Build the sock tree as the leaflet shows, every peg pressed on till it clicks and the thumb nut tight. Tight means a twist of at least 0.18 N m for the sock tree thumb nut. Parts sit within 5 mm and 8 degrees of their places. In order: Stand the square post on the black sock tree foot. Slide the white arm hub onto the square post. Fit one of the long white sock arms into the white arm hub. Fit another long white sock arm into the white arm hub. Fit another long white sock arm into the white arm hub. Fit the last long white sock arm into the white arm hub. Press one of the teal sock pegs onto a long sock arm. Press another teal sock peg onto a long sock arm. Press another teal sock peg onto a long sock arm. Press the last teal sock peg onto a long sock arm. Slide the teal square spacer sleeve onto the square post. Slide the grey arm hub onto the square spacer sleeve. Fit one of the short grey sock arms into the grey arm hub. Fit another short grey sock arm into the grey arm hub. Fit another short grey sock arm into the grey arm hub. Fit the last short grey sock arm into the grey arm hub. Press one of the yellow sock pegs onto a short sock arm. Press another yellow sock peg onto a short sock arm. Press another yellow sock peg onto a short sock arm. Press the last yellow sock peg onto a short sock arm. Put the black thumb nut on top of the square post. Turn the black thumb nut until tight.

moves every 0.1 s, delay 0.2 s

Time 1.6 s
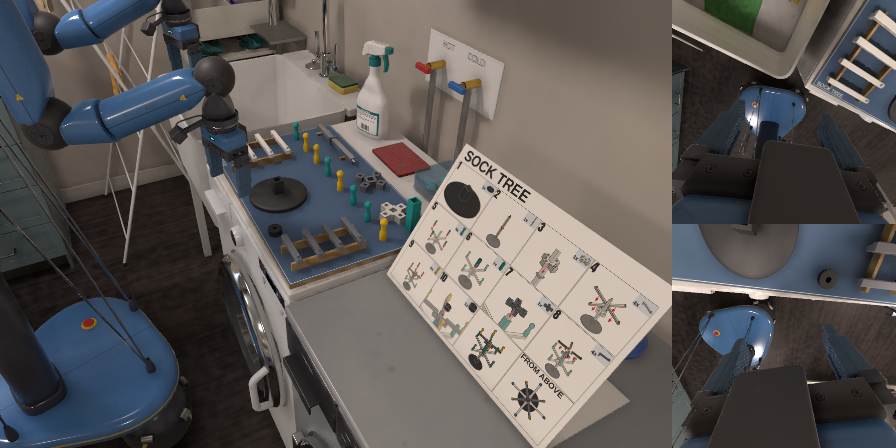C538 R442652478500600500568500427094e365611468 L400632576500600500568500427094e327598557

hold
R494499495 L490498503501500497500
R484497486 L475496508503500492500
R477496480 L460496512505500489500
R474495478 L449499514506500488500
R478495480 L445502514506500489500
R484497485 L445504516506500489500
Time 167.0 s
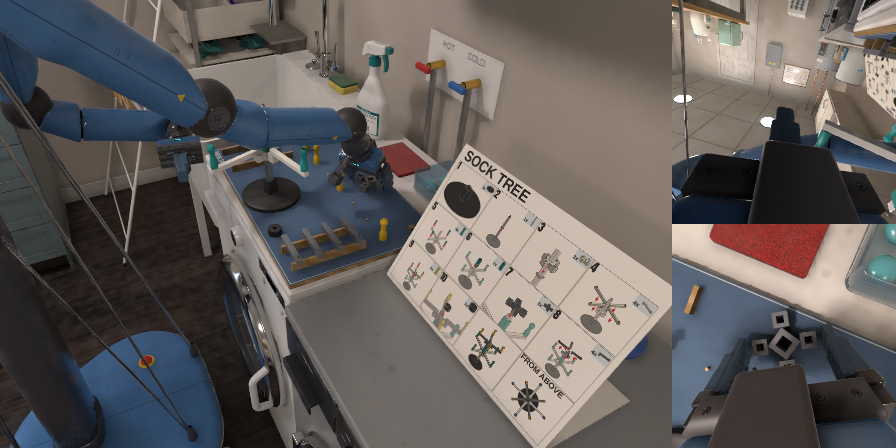C538 R519676520525587543586500449092e444595452 L416649482528500404596500528000e333620506

R500499500500500500460
R500499500500500500490
R500500500500500500490
R500500500500500500490
hold
hold
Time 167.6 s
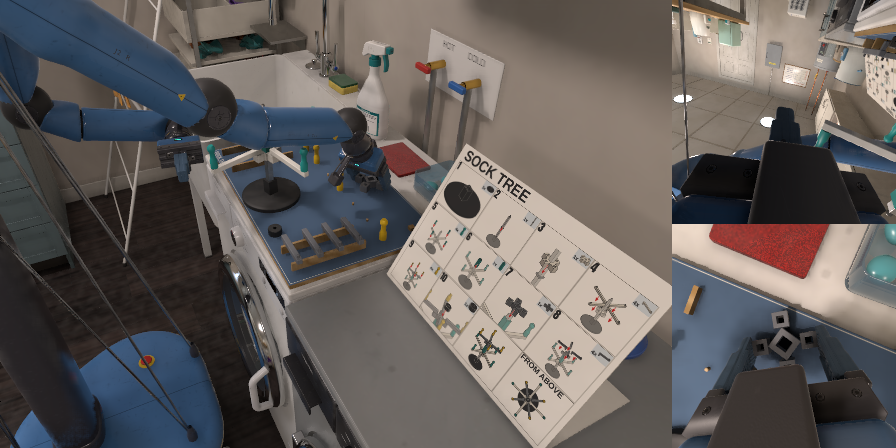C538 R519676520525587543586500449077e444595452 L416649482528500404596500528000e333620506

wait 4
R499499499
hold
hold
hold
R500499500 L500499500
R500494500e499495500 L500494500e500495500
R500487500e499487500 L500487500e500487500
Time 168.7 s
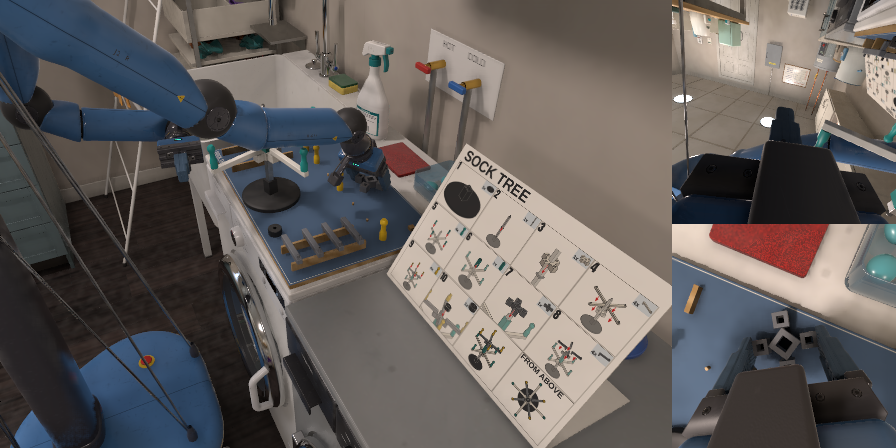C538 R519676519525587543586500449077e444596451 L416649482528500404596500528000e333620506

R500481500e499482500 L499481500e500481500
R499479500e499481500 L499480499e500480500
R499483499e500482500 L499484499e501482500
R500492500e500489501 L500492500e501490501
Re500497500 Le501498500
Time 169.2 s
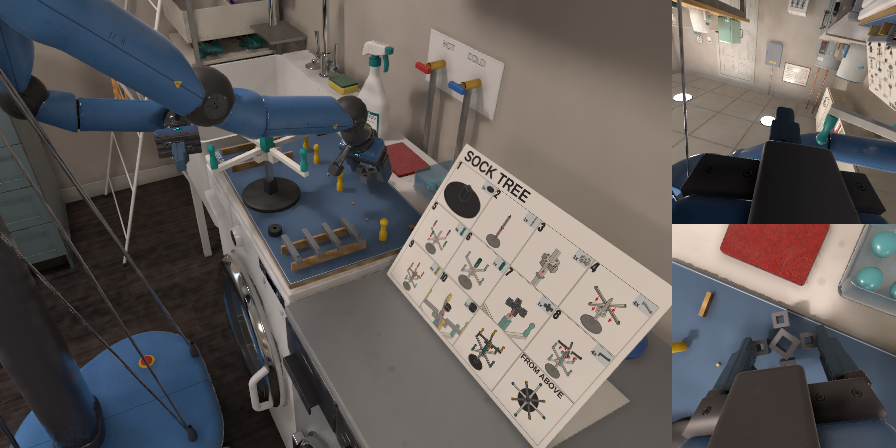C538 R519669520525587543586500448077e443589451 L416642482528500404596500528000e332613506

R500500500
hold
hold
R495485500501498500500
R488470501502495501500
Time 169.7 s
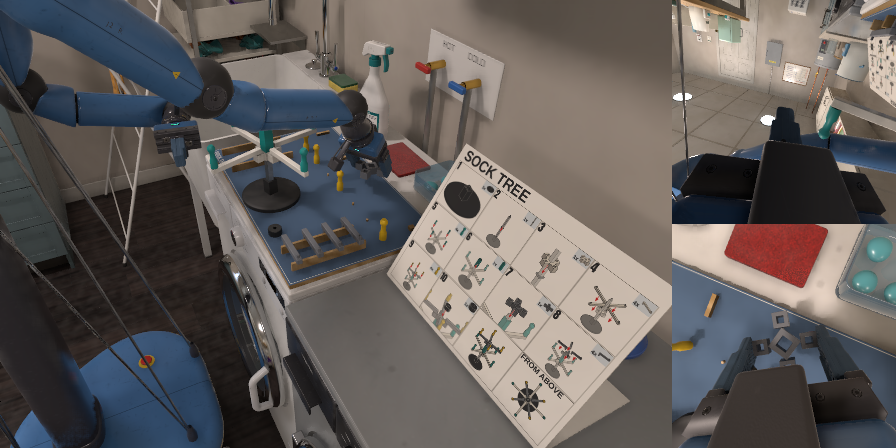C538 R519667519525587543586500449077e443586451 L417640482528500404596500528000e333611506

R481458501503493502500
R476450501504492502500
R473448501503491501500
R471450502502490501500
R467454499502489501500
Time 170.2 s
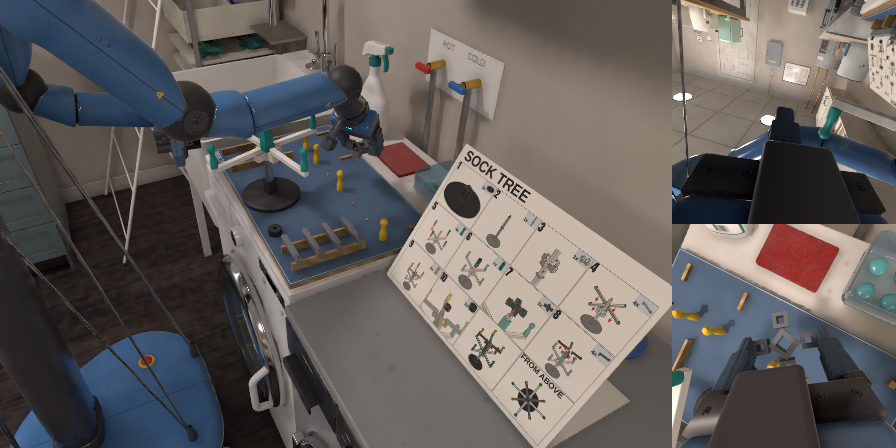C538 R512649520520585549590504457077e435595445 L416640482528500404596500528000e333611506

R462458495501488501500
R457463491500488500500
R453466489499489499500
R450469488499490499500
R449470487498492499500
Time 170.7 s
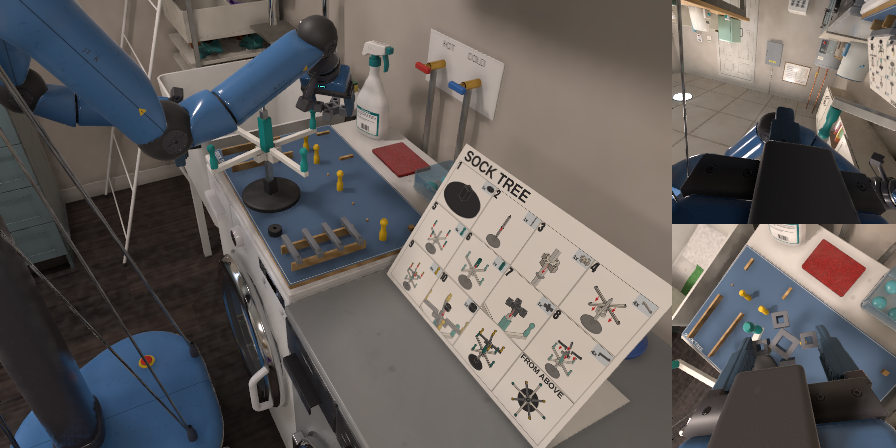C538 R493625518509584554597505476077e426601441 L417640482528500404596500528000e333611506

R451474487497493499500
R454480488497493499500
R463492488498494499500
R473503488498496499500
R486509492
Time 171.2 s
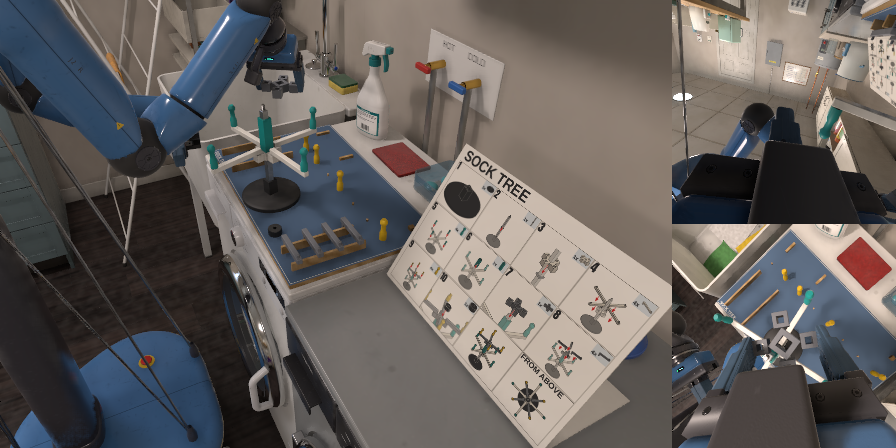C538 R466610510505586551600501490077e415606436 L416640482528500404596500528000e333611506

R496510496
R500508499
R501505501
hold
hold
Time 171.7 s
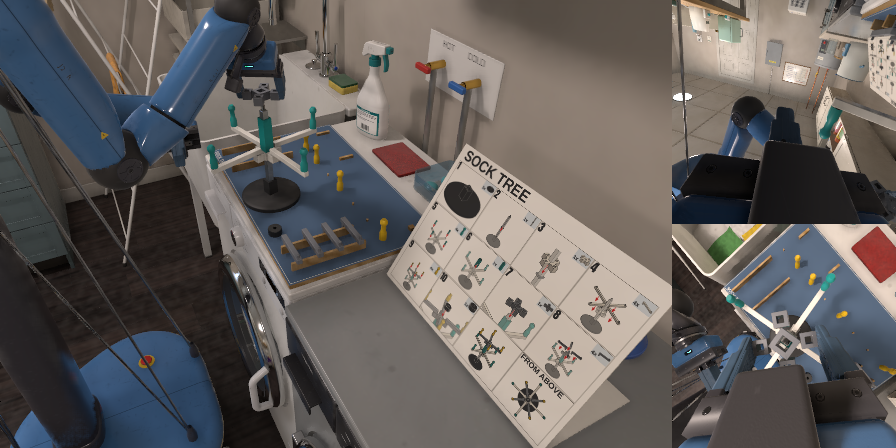C538 R459614507504586550600500494077e409608432 L416640482528500404596500528000e333611506

R499500500
hold
R500501499
R500506499
R500512499500499501500
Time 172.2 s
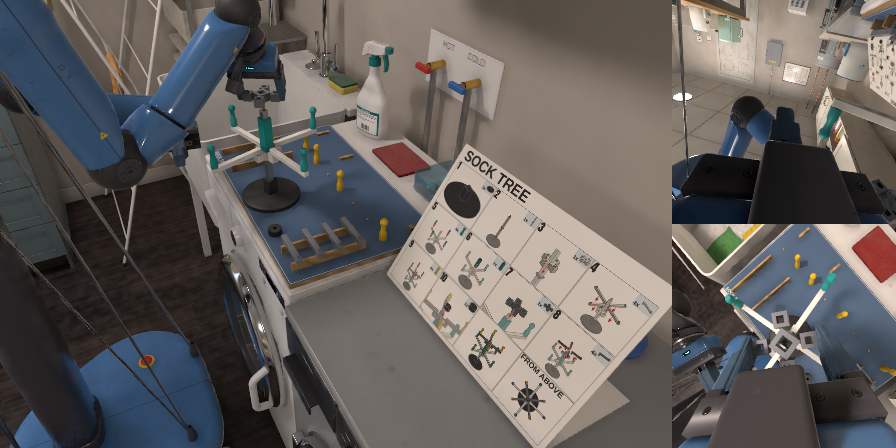C538 R459614507504586550600500494077e409609432 L416640482528500404596500528000e333611506

R500513499
R500510500
R500507500
R500504500
R500503500
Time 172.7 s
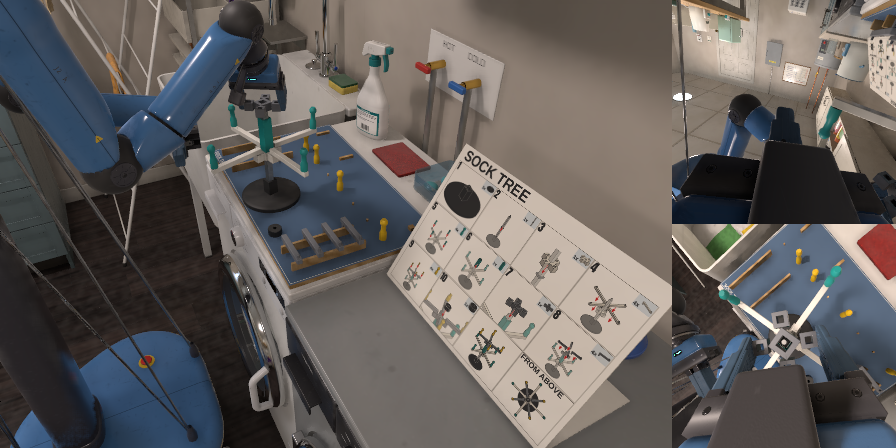C538 R459620507502587550600501494077e407609430 L416640482528500404596500528000e333611506

R500503500
hold
hold
hold
R500506500
R500511501
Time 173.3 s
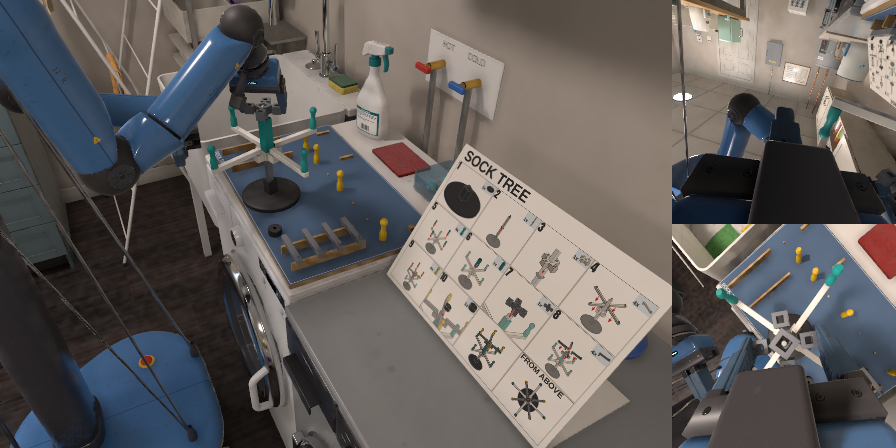C538 R459622507502586550600500494077e407609429 L416640482528500404596500528000e333611506

R499508501
hold
hold
hold
R501501500500500500516
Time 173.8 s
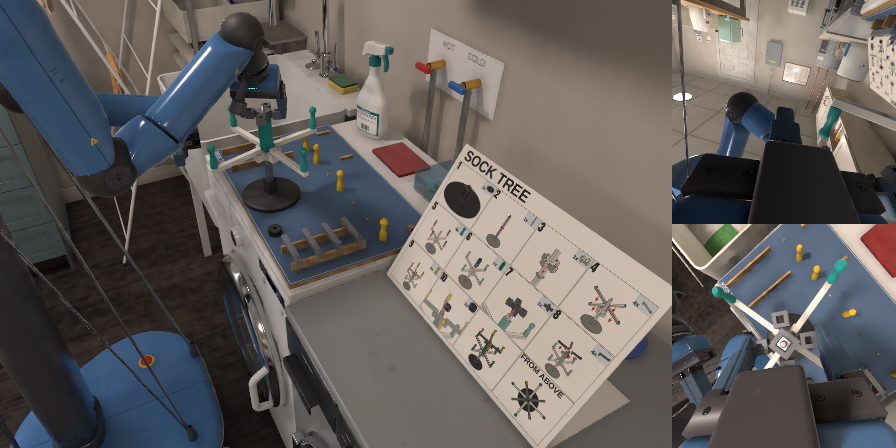C538 R459624507502586550600501494077e406610428 L416640482528500404596500528000e333611506

hold
hold
R500500500
hold
hold
R500484500500502501500
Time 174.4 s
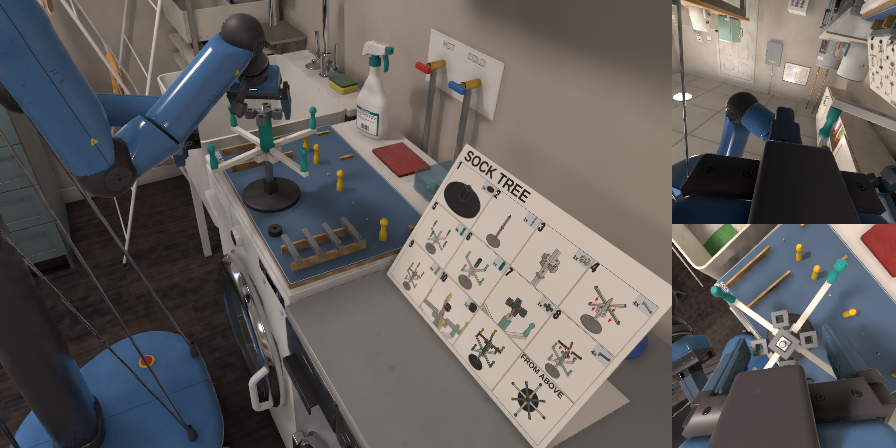C538 R459625507502586550600501494093e406610428 L416640482528500404596500528000e333611506

R501471499499505503500
R506475495499513508500
R511486491499522513500
R515494486499526515500
R518497482499526516460
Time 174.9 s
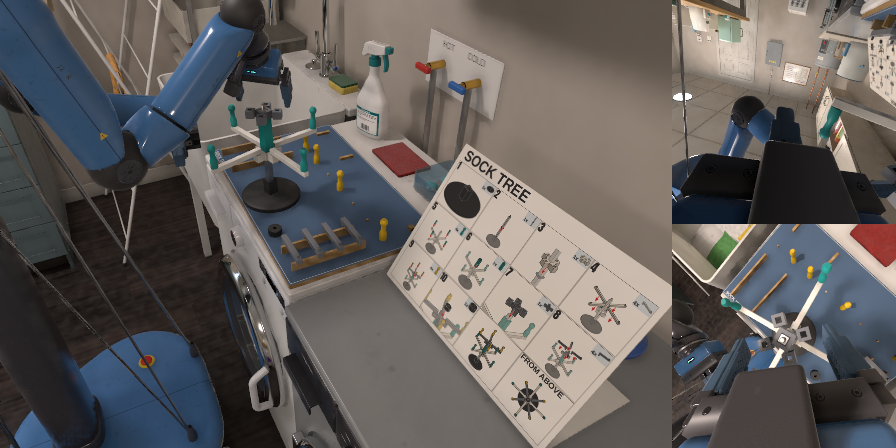C538 R461615505502587549597509479093e409609431 L416640482528500404596500528000e333611506

R520501480499526516460
R521504480499527516460
R521508479499527516500
R520511478499526516500
R518514478499526516460
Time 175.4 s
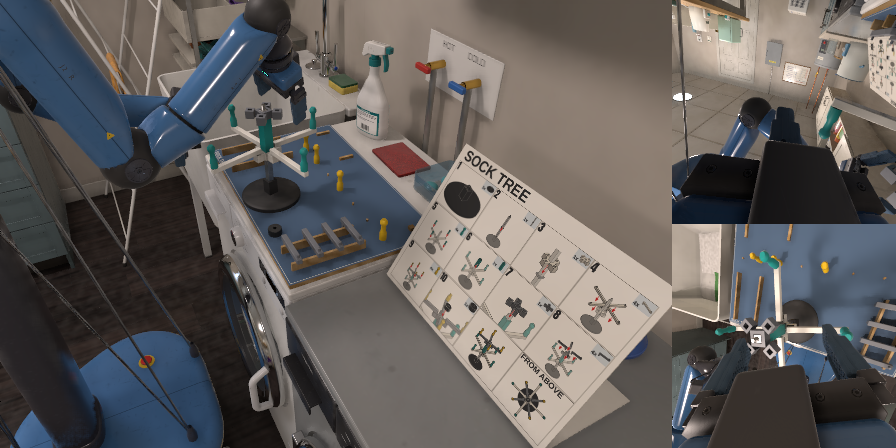C538 R471616495500588547568535435088e415607431 L416640482528500404596500528000e333611506

R517517479498526516464
R515520479498526517500
R514522479498526517500
R513525480497526516500
R512527480497526516500
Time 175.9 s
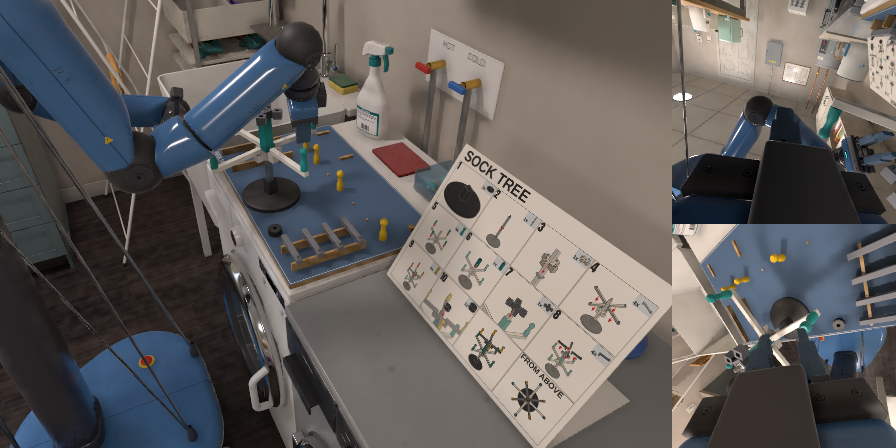C538 R481625483494589546514546412030e418607427 L416640482528500404596500528000e333611506

R512530479497525517500
R513533478496525517500
R513534477496526517500
R512535477496526517500
R512535479495525517500
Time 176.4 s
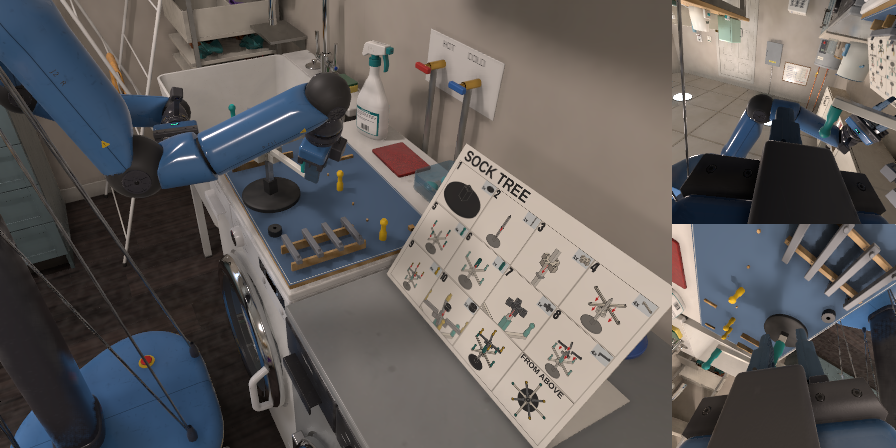C538 R488642472487589545456535417031e420607424 L416640482528500404596500528000e333611506

R511534482495524516500
R509529487495522515500
R507522492496519513500
R505516496497515509500
R503511500497510506500
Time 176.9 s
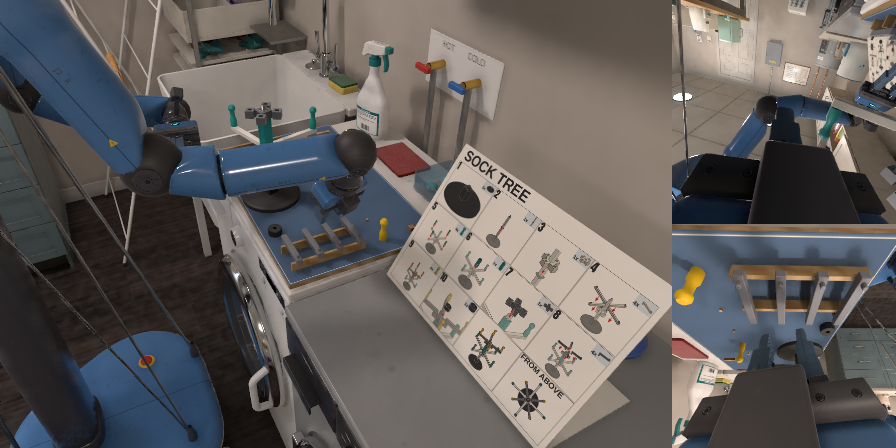C538 R494660462479587545417508445031e427605421 L416640482528500404596500528000e333611506

R502505501498505503500
hold
hold
R499511500
R499521500
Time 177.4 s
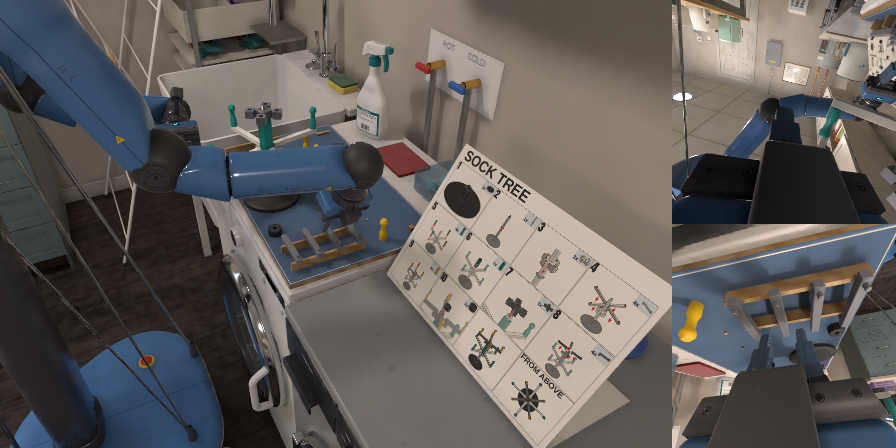C538 R495664462478587545410500456031e430603422 L416640482528500404596500528000e333611506

R500521501
R501516501500500500470
R500509501
hold
hold
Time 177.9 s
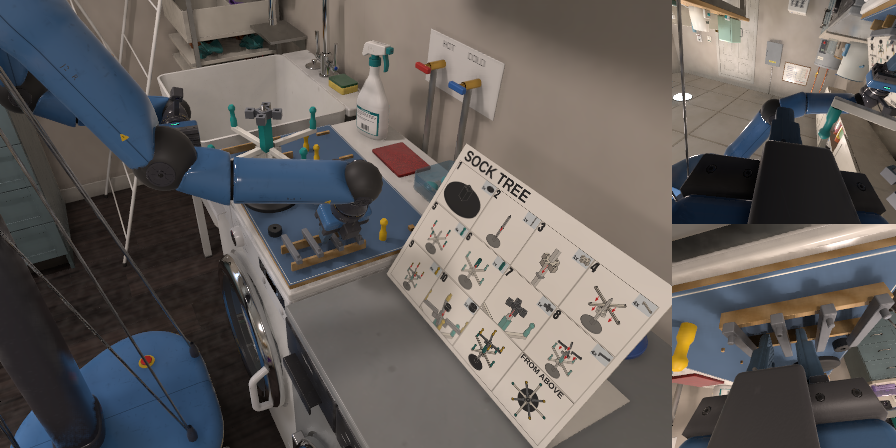C538 R495673462478586545410499456031e432602422 L417640482528500404596500528000e333611506

hold
hold
hold
hold
hold
hold
